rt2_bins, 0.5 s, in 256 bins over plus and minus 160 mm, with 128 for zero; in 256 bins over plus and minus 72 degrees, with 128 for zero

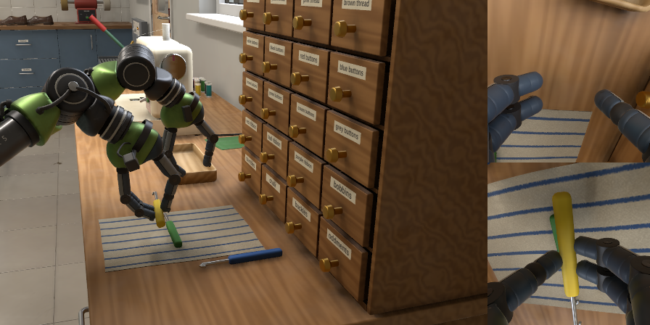R 451 -75 73, 28 -1 -96, -96 9 -28, 9, tips 0 -14 145, 12 13 147, -12 13 146. L 557 128 77, 18 -2 -98, 98 13 17, 44, tips 0 31 146, 12 -30 147, -12 -30 147. Base. Camera 341 -925 426, 28 91 -31, 96 -29 1

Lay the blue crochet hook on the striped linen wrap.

0 133 138 100 126 120 133 255 128 128 128 128 128 128 128 128 128 199 200 125 129 124 138 166 128 128 128 128 128 128 128 128 128 128 128 128
